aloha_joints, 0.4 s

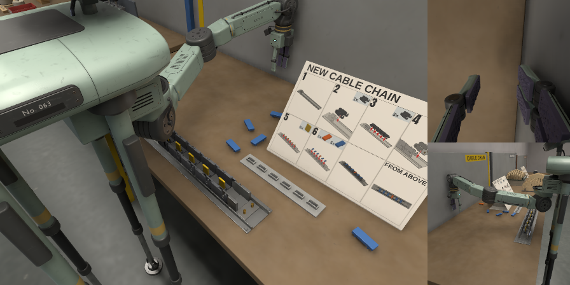R joints -31 100 82 51 -94 -102 70, 888 63 81, 0 0 -100, 100 0 0, 46. Torso joints 611. Base. Camera -38 -584 643, 47 57 -67, 74 -67 -4
[-0.547, 1.751, 1.440, 0.886, -1.633, -1.781, 1.213, 0.38, 0.611, 0.000, 0.000, 0.000]

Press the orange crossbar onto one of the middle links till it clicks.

[-0.583, 1.740, 1.411, 1.057, -1.644, -1.786, 0.986, 0.38, 0.611, 0.000, 0.000, 0.000]
